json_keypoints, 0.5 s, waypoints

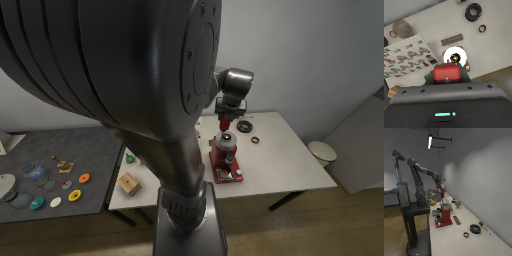R 349 -195 403, 34 -9 -93, -25 -97 0, 42. Base. Camera -91 -7 817, 69 -6 -72, -8 -100 0
{"arm": {"points": [307.8, -184.7, 514.7, 356.9, -165.5, 402.6, 341.3, -225.2, 402.5]}, "base": [0.0, 0.0, 0.000]}

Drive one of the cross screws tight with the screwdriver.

{"arm": {"points": [307.9, -183.9, 512.9, 355.8, -170.5, 400.6, 342.1, -220.4, 400.7]}, "base": [0.6, 0.7, -0.001]}
